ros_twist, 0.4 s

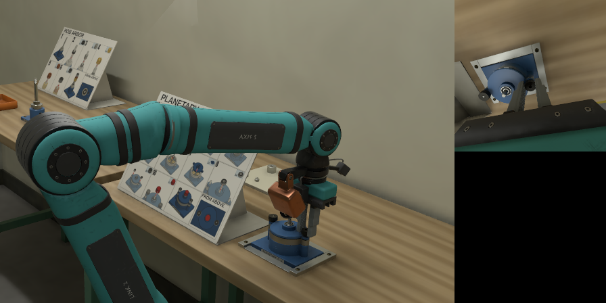R 160 -295 79, 0 0 -100, -87 -50 0, 21. Base. Camera -1027 165 696, 92 -21 -33, -20 -98 5

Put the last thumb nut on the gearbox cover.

twist: {linear: {x: 0.000, y: 0.000, z: 0.000}, angular: {x: 0.00, y: 0.00, z: 0.00}}
gripper: {position: 0.036}
cmd_vel: {linear: {x: 0.000, y: 0.000}, angular: {z: 0.000}}
